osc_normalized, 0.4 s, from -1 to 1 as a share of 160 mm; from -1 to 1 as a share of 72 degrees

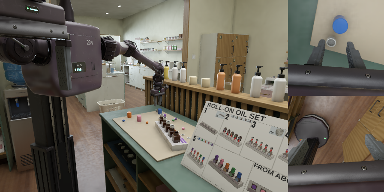R 402 -399 427, 0 0 -100, 0 -100 0, 110. L 159 742 82, 0 0 -100, -40 -92 0, 40. Base. Camera 666 -571 478, -42 88 -23, 90 43 -1

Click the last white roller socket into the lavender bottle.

[0.001, -0.001, -0.001, 0.000, 0.000, 0.000, -1.00, -0.048, 0.096, -0.056, 0.000, 0.000, 0.000, 0.27, 0.000, 0.000, 0.000]
